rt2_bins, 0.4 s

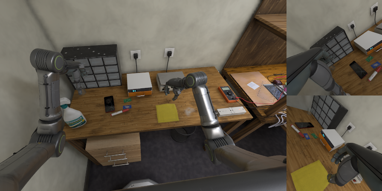R 645 -251 163, -1 0 -100, 89 46 -1, 42, tips 18 24 148, 28 83 149, 7 85 149, -12 47 79, -25 46 71. L 661 255 325, 0 0 -100, -100 0 0, 114, tips 18 13 147, 25 -124 148, 5 -124 149, -15 -125 145, -33 -123 122. Camera 133 -9 809, 63 -8 -77, -12 -99 0

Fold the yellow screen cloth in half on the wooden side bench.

0 136 158 68 127 128 163 186 128 131 127 128 124 127 128 127 128 128 128 128 128 128 128 128 128 128 128 128 128 0 128 128 128 128 128 128 128 128 128 128 128 128 128 128 128
